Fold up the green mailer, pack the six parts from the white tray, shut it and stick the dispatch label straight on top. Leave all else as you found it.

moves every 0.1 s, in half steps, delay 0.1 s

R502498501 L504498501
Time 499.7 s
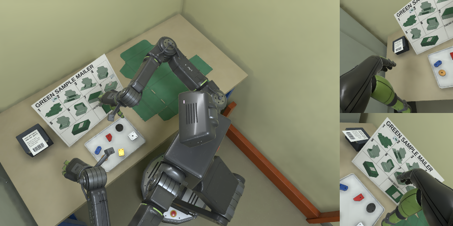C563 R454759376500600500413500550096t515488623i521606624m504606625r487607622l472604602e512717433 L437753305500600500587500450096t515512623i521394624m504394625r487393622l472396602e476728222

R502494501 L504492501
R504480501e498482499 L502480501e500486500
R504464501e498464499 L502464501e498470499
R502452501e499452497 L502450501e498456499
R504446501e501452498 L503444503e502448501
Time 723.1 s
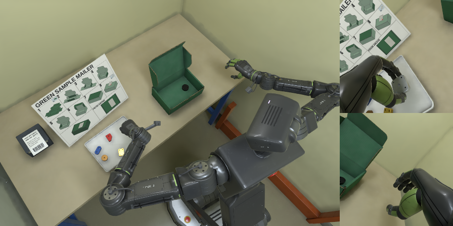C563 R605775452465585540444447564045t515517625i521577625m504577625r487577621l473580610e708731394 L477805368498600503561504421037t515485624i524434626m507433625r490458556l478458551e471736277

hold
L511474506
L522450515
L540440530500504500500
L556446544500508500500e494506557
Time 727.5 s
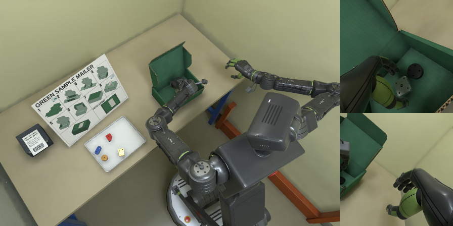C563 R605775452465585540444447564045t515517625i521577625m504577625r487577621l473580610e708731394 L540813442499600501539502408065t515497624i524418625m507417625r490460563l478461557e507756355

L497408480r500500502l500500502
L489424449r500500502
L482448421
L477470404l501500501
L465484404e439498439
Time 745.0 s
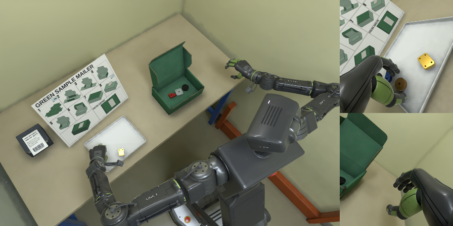C563 R605775452465585540444447564045t515517625i521577625m504577625r487577621l473580610e708731394 L443818338499600503519503402050t515486624i524421626m506421625r490460566l478461559e476726260

hold
Lt500495500i500505500m500505500
hold
Li500505500m500505500
Lt500496500i500506500m500505500
Lt500496500i500506500m500505500
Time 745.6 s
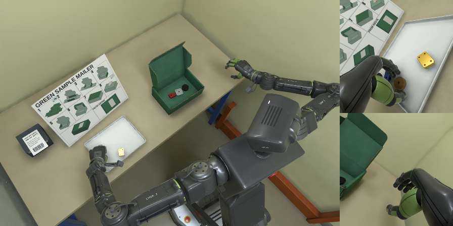C563 R605774451465585540444447564045t515517625i521577625m504577625r487577621l473580610e708731394 L443818337499600503519503402041t515482624i524426626m506426625r490460566l478461559e476726260

Lt500496500i500506500m500505500
Lt500495500i500506500m500505500
Lt500495500i500506500m500505500
Lt500495500i500506500m500505500
Lt500499500i500501500m500505500
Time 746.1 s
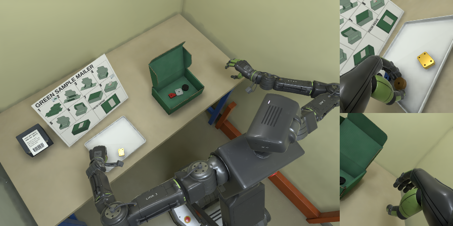C563 R605775452465585540444447564045t515517625i521577625m504577625r487577621l473580610e708731394 L443818337499600503519503402029t515478625i524434626m506434625r490460566l478461559e476726260

Lm500505500
Lt500493499i499505499m500501499r500500499
Lt501486497i499509498m500503498r500500497l501499498
Lt501480495i499511497m500506497
Lt502480495i498511497m500508497r500500497l501499497
Li498512496r500500497
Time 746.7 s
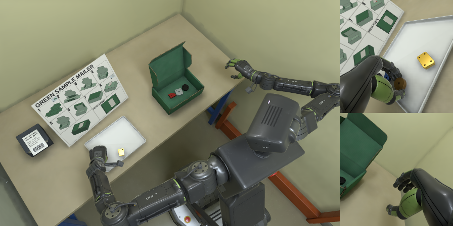C563 R605775452465585540444447564045t515517625i521577625m504577625r487577621l473580610e708731394 L443818337499600503519503402025t515476625i524436626m506436625r490460564l479461558e476726260

Lr500500497l500500498
Lr500500497l500500498
L503492499
L503478499r500500497l500499498
L500462500
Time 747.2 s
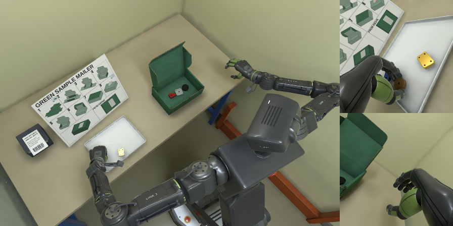C563 R605775452465585540444447564045t515517625i521577625m504577625r487577621l473580610e708731394 L443818337499600503519503402025t515476625i525437626m506437625r490460560l479460555e476726259

L503450499r500499498l500499498
L502448501
L502454501
L502468501t503480495r499499499l500499499
hold
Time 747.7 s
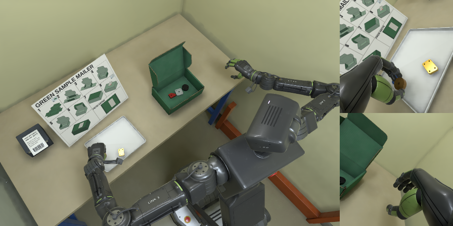C563 R605774452465585540444447564045t515517625i521577625m504577625r487577621l473580610e708731394 L443806338499600503519503402025t515476625i525437626m506437625r491459558l478459552e479722255

hold
Lr500499499l500500499
hold
L508484503
L517460512
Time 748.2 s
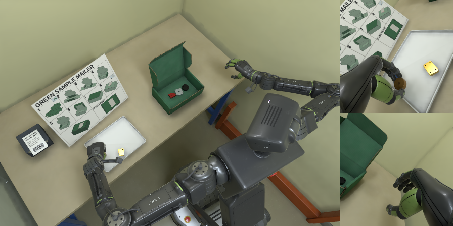C563 R605775452465585540444447564045t515517625i521577625m504577625r487577621l473580610e708731394 L443805338499600503519503402025t515476625i525437626m506437625r490458556l478458551e479722255

L533444527
L553442543500498500500
L569456557498496499500
L578478567498494499500
L581492570501492498500
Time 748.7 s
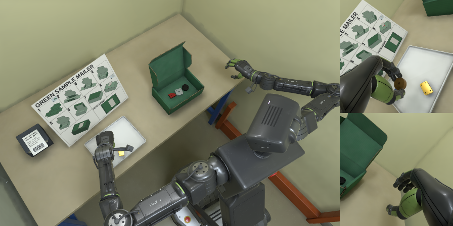C563 R605774451465585540444447564045t515517625i521577625m504577625r487577621l473580610e708731394 L456792349499600502521503402025t515476625i525437626m506437625r490458556l478458551e479720254

L581496570501492498500
L581496570500492500500
L583494571500492500500
L583494569500494500500
L582496568500494500500e482540585
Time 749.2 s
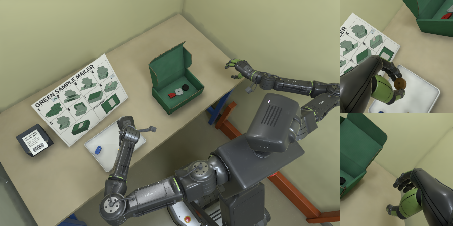C563 R605775452465585540444447564045t515517625i521577625m504577625r487577621l473580610e708731394 L476792367499600502527502404024t515476625i525437626m506437625r490458556l478458551e473729268

L581496570500492500500e486538597
L583496569500492500500
L583496569500494500500
L582496568500494500500
L582496568500494500500
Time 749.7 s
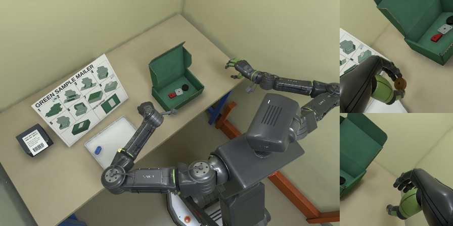C563 R605775452465585540444447564045t515517625i521577625m504577625r487577621l473580610e708732394 L498791386499600502533502406024t515476625i525437626m506437625r490458556l478458551e470741294

L582496566500494500500
L582496566500494500500e538520612
L580498567e548514609
L580500567e553514600
L582500566500500500500e559512594
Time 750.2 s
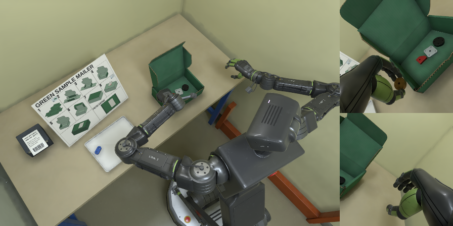C563 R605775452465585540444447564045t515517625i521577625m504577625r487577621l473580610e708731394 L522791408499600501538501408024t515476625i525437626m506437625r490458556l478458551e478748325

L576502571e564508587
L566504577e567504580
L556504584502500501500t504480495r500499500e571500575
L549504588e572496567
L546506591e577494562
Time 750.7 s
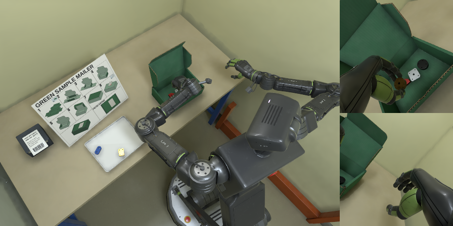C563 R606775452465585540444447564045t515517625i521577625m504577625r487577621l473580610e708731394 L541793431499600501539501408024t516476625i525437626m506437625r490457556l478458551e496750349

L544510590e583492558
L535532572
L519564541
L505580515
L497570503
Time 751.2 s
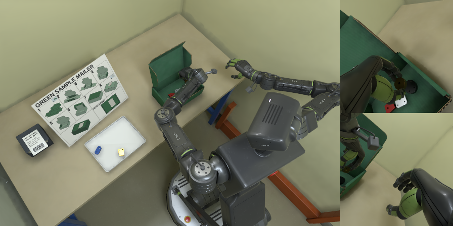C563 R606775452465585540444447564045t515517625i521577625m504577625r487577621l473580610e708731394 L550804450499600500539501408024t517476625i525437626m506437625r490457556l478458551e516751362

L496556499e512518496
L497540497e506500502
L499522497e503494503
L499506497t501480495
hold
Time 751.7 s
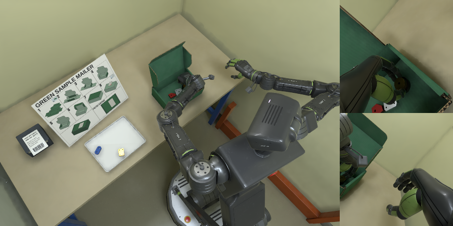C563 R606775452465585540444447564045t515517625i521577625m504577625r487577621l473580610e708731394 L550815450499600501539502408024t517477625i525437626m506438625r490457556l478458551e519754362

hold
Lt501485496i498508497m500505498
Lt500495499i499503499m500502499
Lt500501500i500499500m500499500
Lt500503500i500497500m500497500
Lt500504500i500495500m500495500
Lt500515499i500485499m500484500r500502503l501502504
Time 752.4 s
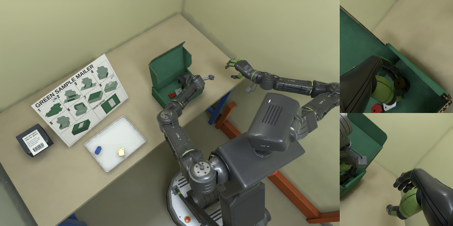C563 R605775452465585540444447564045t515517625i521577625m504577625r487577621l473580610e708731394 L550816450499600501539502408029t516479625i525434626m506436625r490457556l478458551e519754362

Lt499516499i500483499m500480500r500503504l500501503
Lt499508500i499488500m500482500r500500505l501502506
L499498497t499499500m500494500r500501503l500501503
Lt500496500m500501500r500500502l500500503
L499492497t500497500m500503501r500500502l500500502
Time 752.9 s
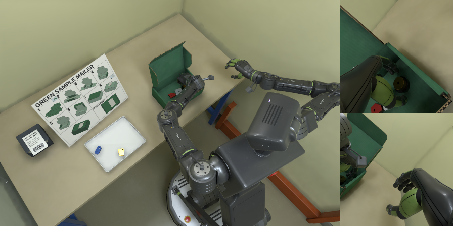C563 R605775452465585540444447564045t515517625i521577625m504577625r487577621l473580610e708731394 L550816450499600501539501408060t515491624i524417625m506415625r490459562l478461556e519754362

L499470497t500498500r500499503
L499442497r500500502l501500502
L498416493r500500502
L495406485e473456505
L480426456r500501501e448468485
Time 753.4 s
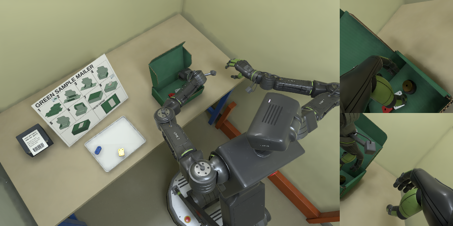C563 R605775452465585540444447564045t515517625i521577625m504577625r487577621l473580610e708731394 L550802449499600502539502408056t515489624i524417625m506418626r490459565l479460559e515750362

L461456426r500501501l500501500e426488462
L453478408e419500447
L450488403e425502443
L450492405e428502435
L446492408e432500430
